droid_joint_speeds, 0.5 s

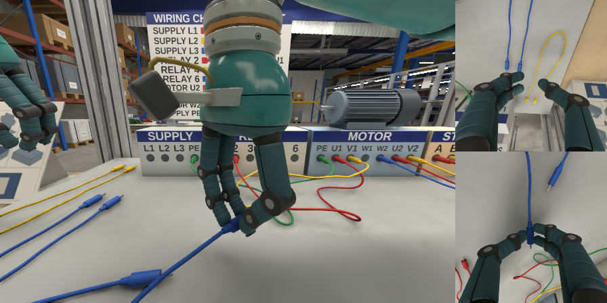R joints 96 38 -67 119 88 -96 62, 350 -12 77, 2 0 -100, 78 63 1, 7, tips 0 -14 145, 12 11 146, -12 10 146. L joints 86 93 -59 123 94 -82 -36, 437 307 143, 22 -1 -98, -1 100 -1, 22, tips 0 20 145, 12 -19 147, -12 -19 146. Torso joints 452. Base. Head 0 15. Camera 199 0 184, 97 0 -26, 0 -100 0

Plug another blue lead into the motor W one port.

[-0.15, 0.57, 0.13, -0.07, 0.06, 0.01, -1.13, 1.00, 0.000, 0.000, 0.000, 0.000, 0.000, 0.000, 0.000, 0.000, 0.000, 0.00, 0.00, 0.00, 0.00, 0.00, 0.00, 0.00, 0.82, 0.000, 0.000, 0.000, 0.000, 0.000, 0.000, 0.000, 0.000, 0.000, 0.000, 0.000, 0.000, 0.000, 0.00, 0.00]
